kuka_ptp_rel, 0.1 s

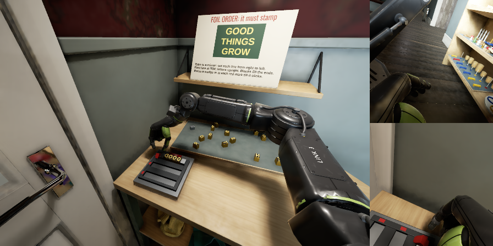R joints 98 46 -93 86 113 -56 1, 542 -138 924, -21 24 -95, 77 64 -1, 17, tips 15 25 124, 15 69 125, 7 44 74, -10 40 66, -22 39 60. L joints 20 0 128 36 62 67 35, -62 380 401, -65 52 -56, 66 75 -7, 96, tips 15 12 123, 21 -106 124, 4 -106 125, -13 -107 122, -28 -104 102. Torso joints 304. Base. Head -26 31. Camera 102 -40 1296, 77 -38 -51, -44 -90 0

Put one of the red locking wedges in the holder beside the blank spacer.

R: PTP_REL {A1 -0.35, A2 -0.04, A3 0.43, A4 -0.43, A5 0.66, A6 -0.35, A7 -1.16}
R: GRIP(17.1)
